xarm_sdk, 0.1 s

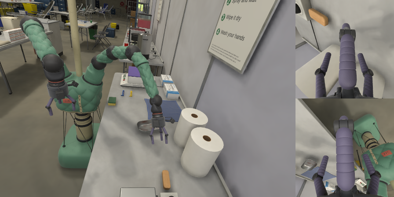R 571 104 261, 0 0 -100, 0 -100 0, 102. L 614 642 99, 56 18 -81, -61 -58 -55, 79. Camera 1212 427 759, -84 14 -52, 8 99 14
right.set_servo_cartesian([570.9, 103.7, 260.7, 179.9, 0.1, 0.1])
right.set_gripper_position(850)
left.set_servo_cartesian([613.8, 642.4, 99.0, -146.0, -12.4, -54.6])
left.set_gripper_position(658)

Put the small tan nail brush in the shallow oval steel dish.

right.set_servo_cartesian([570.8, 103.6, 260.7, 180.0, 0.1, 0.1])
left.set_servo_cartesian([674.4, 650.1, 101.8, -134.1, -1.7, -65.1])
